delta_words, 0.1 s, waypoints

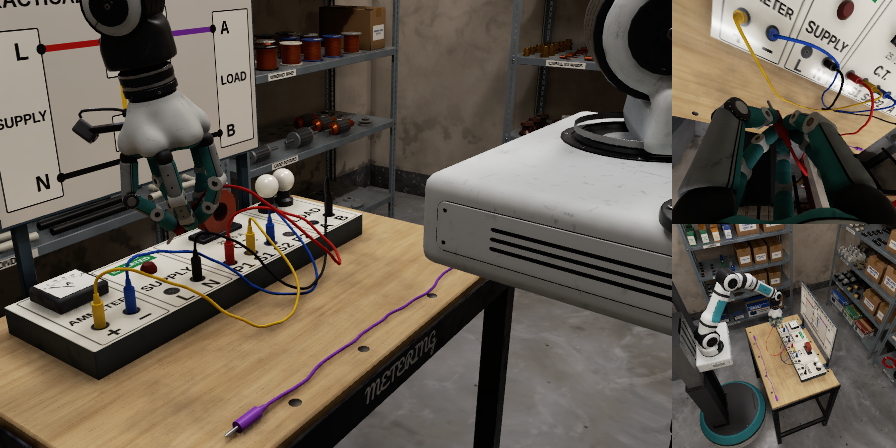R -177 290 783, 18 98 8, 89 -20 41, 15, tips 0 -25 144, 11 -4 146, 7 8 144, -8 9 144, -12 -4 147. Base. Camera 1267, 0 36 93, 100 1 0

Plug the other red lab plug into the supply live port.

R left 25 up 5 away 49 tipaway 3 cw 8 tipright 6 close 15t500514493i470511475m482480480r517480481l532510475 B501500500
